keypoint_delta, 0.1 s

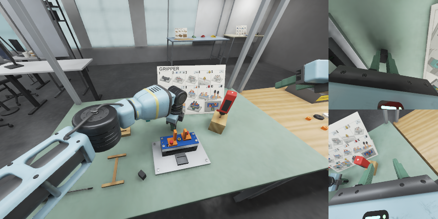R 422 175 332, 10 70 71, 99 0 -15, 54. L 52 468 401, 0 100 -1, 42 1 91, 17. Base. Head 0 40. Camera 488, 0 64 76, 100 0 0

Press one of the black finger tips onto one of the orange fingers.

L500497500493500484507500516 E501500
